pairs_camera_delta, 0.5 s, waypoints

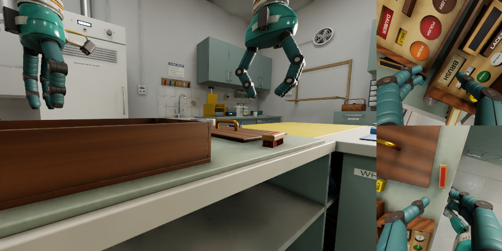R 158 -73 293, 0 100 9, 74 6 -67, 37, tips 0 -28 146, 12 26 146, -12 26 146. L -251 -46 260, 0 100 9, 83 5 -55, 65, tips 0 42 145, 12 -40 146, -12 -41 146. Base. Camera 939, 0 -100 -9

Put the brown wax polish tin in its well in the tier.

R: position x=+0 y=+0 z=+0 rotation rx=+0.0 ry=-0.1 rz=+0.0 grip=-1 thumb thumb_x=+0 thumb_y=+0 thumb_z=+0 index index_x=+0 index_y=-1 index_z=+0 middle middle_x=+0 middle_y=+0 middle_z=+0 | L: position x=-62 y=+6 z=-69 rotation rx=-0.2 ry=+5.8 rz=+0.4 grip=+1 thumb thumb_x=+0 thumb_y=+0 thumb_z=+0 index index_x=+0 index_y=+0 index_z=+0 middle middle_x=+0 middle_y=-1 middle_z=+0 | base forward=+0 left=+0 turn_left=+0.0
